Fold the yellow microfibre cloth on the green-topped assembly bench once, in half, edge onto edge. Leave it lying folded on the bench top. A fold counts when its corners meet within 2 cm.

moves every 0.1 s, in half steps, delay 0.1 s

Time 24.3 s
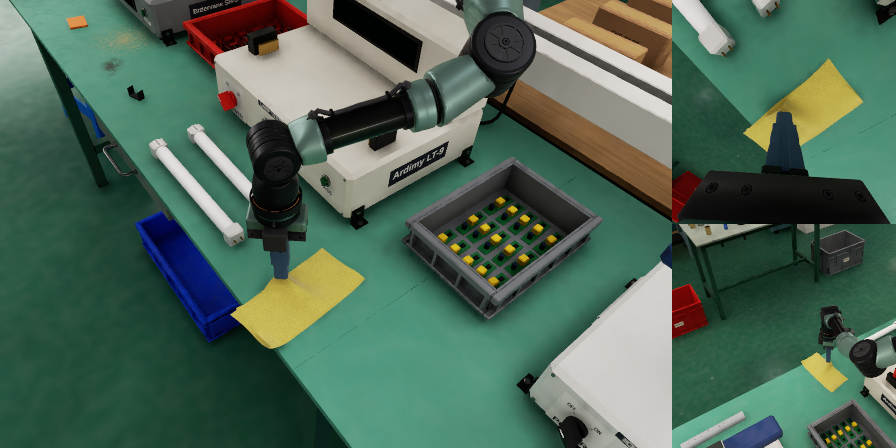C549 R486666369500600500600500496000e553582395

hold
hold
hold
R500504500
R500508500
R498512501
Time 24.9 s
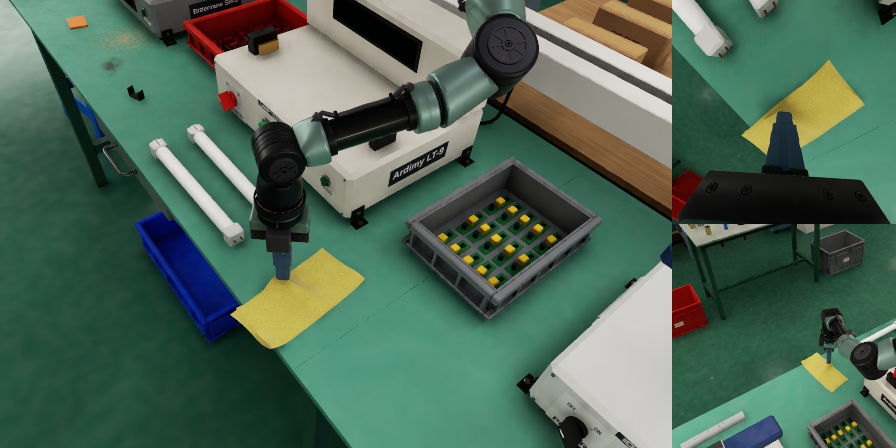C549 R486667369500600500600500496000e554583396

R498512501
R500512500
R502510499
R500510500499500498500
R500510500
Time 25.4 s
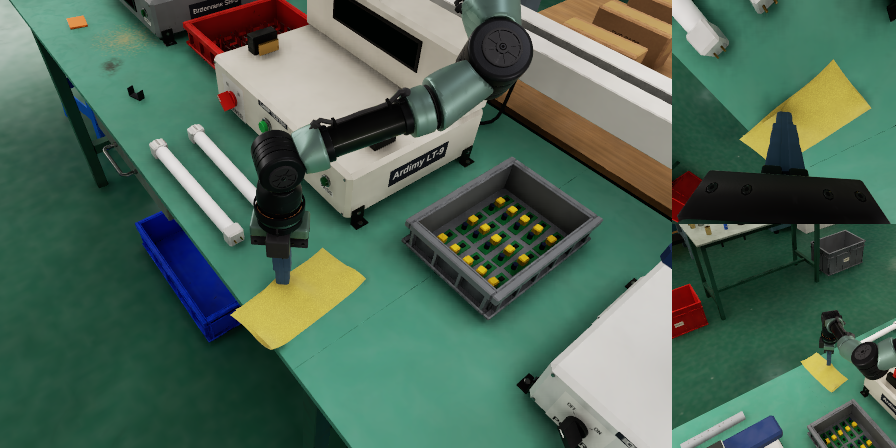C549 R486670369500600500600500495000e553585397

R500510500
R500508500
R500508500
R500508500
R500508500
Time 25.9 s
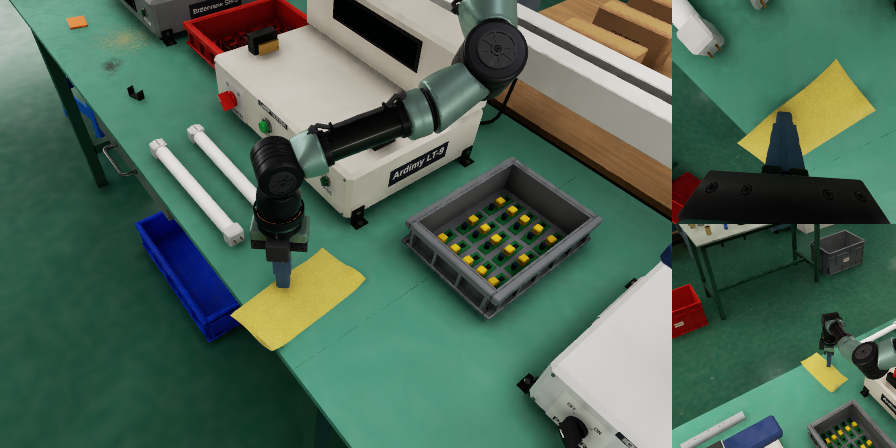C549 R486672369501600500600499496000e552585397

R500508500
R500500500
hold
hold
hold
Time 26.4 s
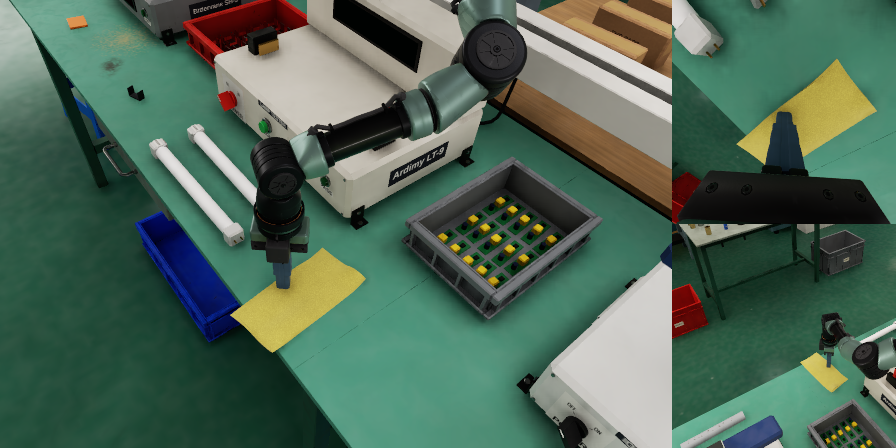C549 R486673369501600500600499495000e552586397

hold
hold
R504502503
R507502506
R508502507
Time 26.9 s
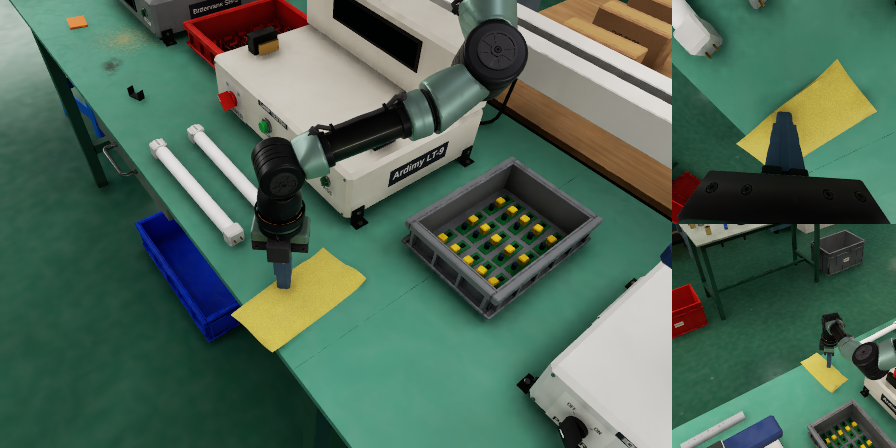C549 R487673370501600500600499495000e552586398

R510502506
R507502506
hold
hold
hold
R506502504
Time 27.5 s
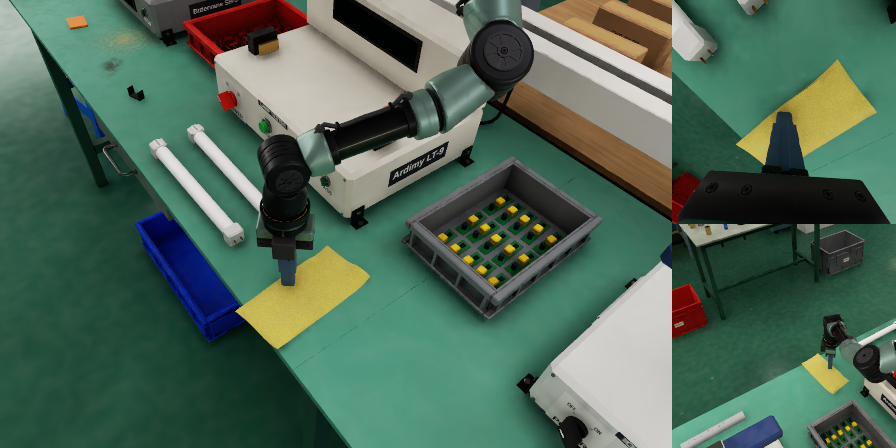C549 R488673371501600500600499495000e554586398

R511502510
R515502513
R517502512
R516502510
R516502510
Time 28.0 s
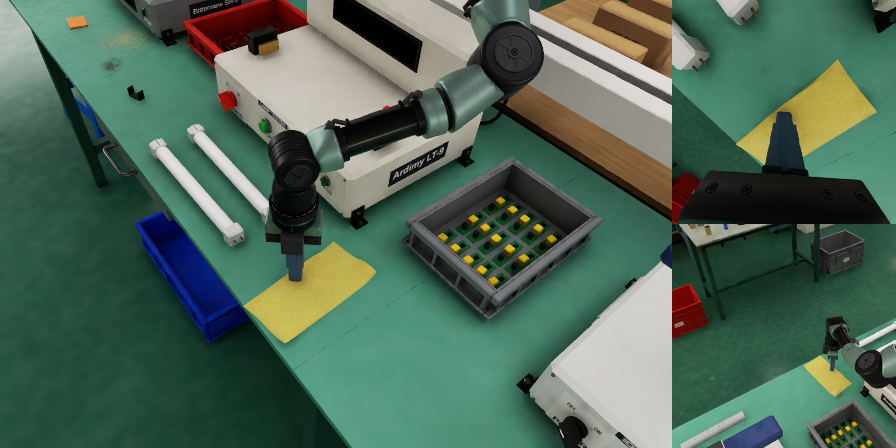C549 R491673373500600500600500495000e558587399

R513502509
R510502506
hold
hold
hold
R501496502
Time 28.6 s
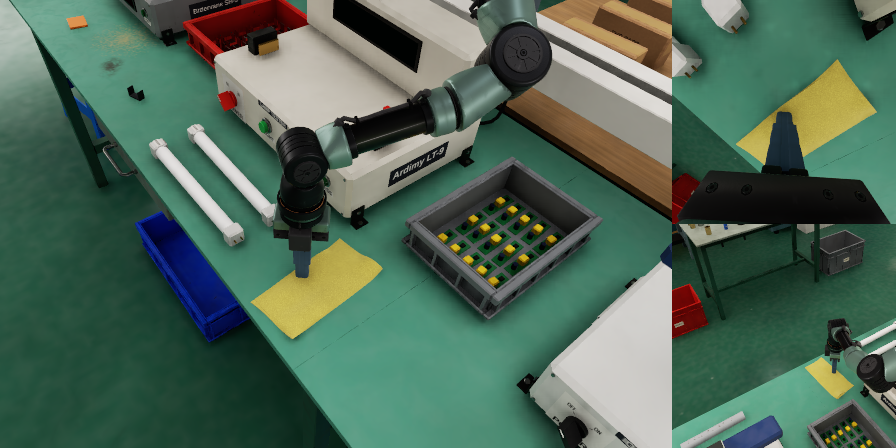C549 R494673375500600500600500495000e561588400

R501488502500500500510
R499476498500500500507
R501462497500500500520
R498444496e510476484
R496430495500500500524e509470481
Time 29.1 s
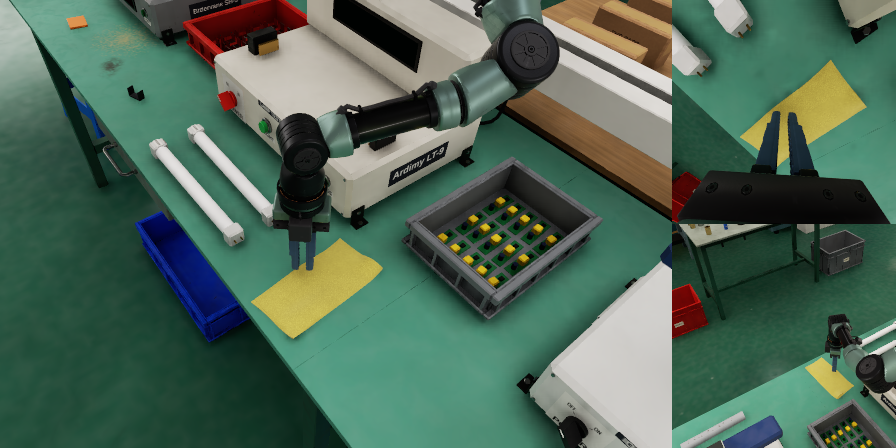C549 R494666375500600500600500495018e563586400

R493418494e506468480
R492414493502500499511e501468479
R489420492e497468479
R492432493e496472482
R496460495500500500500
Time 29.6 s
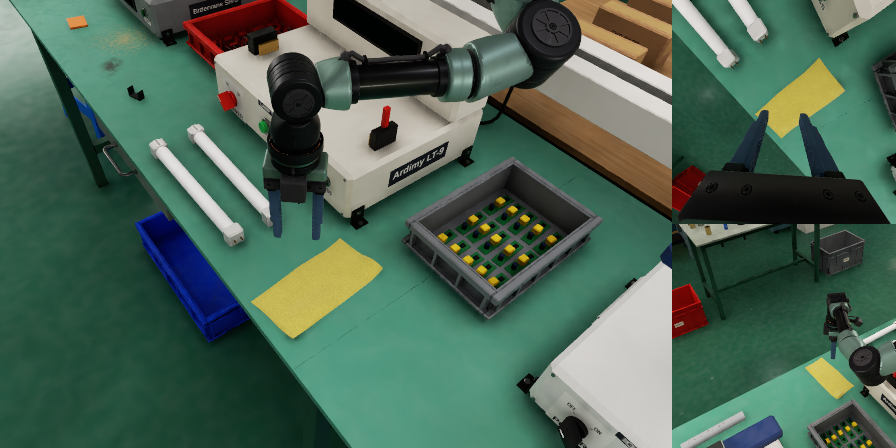C549 R492644373500600500600500495045e564577394

hold
hold
hold
hold
R500500500
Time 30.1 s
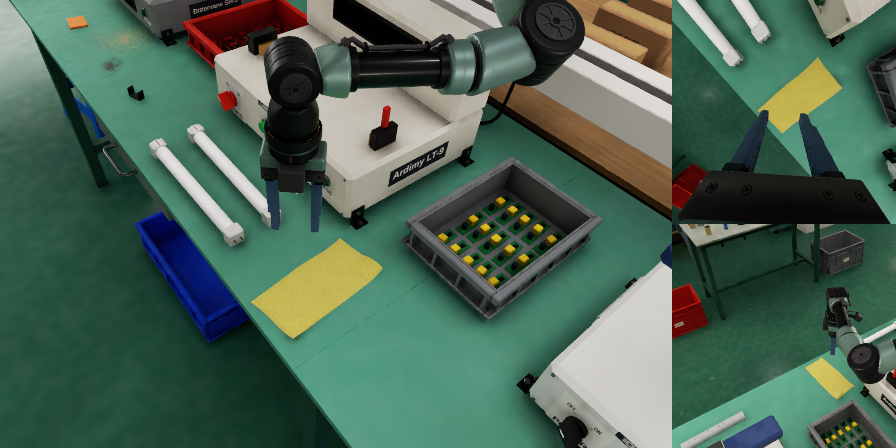C549 R491641373500600500600500495045e564575393

hold
hold
hold
hold
hold
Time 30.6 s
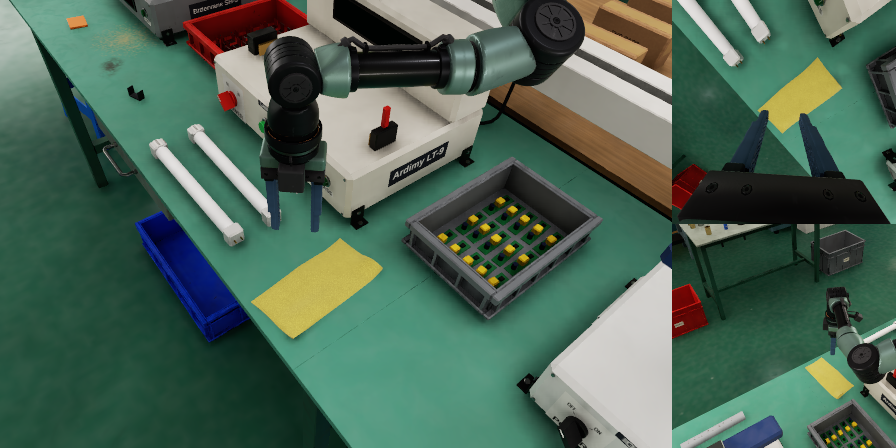C549 R491641373500600500600500495045e564575393

done
